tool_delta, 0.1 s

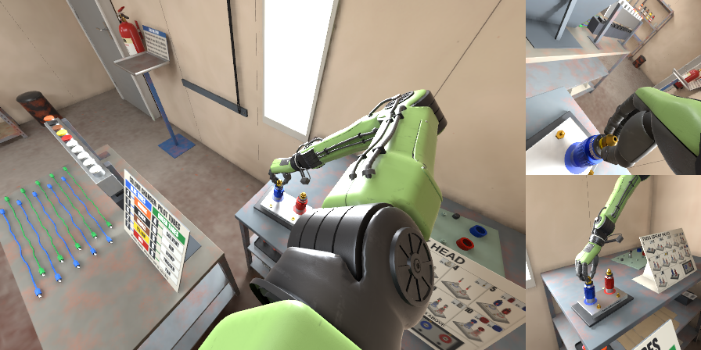R 66 654 517, 2 99 12, -93 -3 37, 16, tips 15 27 125, 24 59 126, 7 59 126, -10 40 66. Base. Head -52 50. Camera 1645, 0 77 64, 100 0 0

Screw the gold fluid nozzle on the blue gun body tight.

R500499500500501500484t500505500i500499500m500497500r500500499 B500500500
